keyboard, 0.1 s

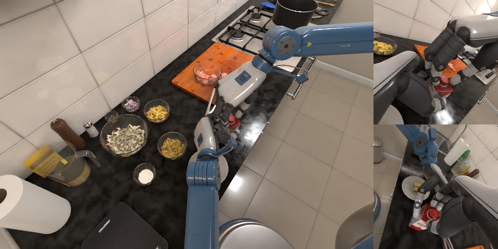R 162 551 415, 0 100 0, -88 0 -48, 40, tips 22 36 177, 34 97 178, 9 96 178, -14 58 94, -30 56 85. L 161 602 414, 72 46 51, 57 0 -82, 48, tips 22 -30 176, 30 -100 178, 6 -101 177, -18 -100 173, -40 -99 155. Camera 693, 0 82 57, 100 0 0

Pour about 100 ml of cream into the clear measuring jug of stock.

R> f1 x1 L> x15 index 0 1 -1 middle 0 1 0
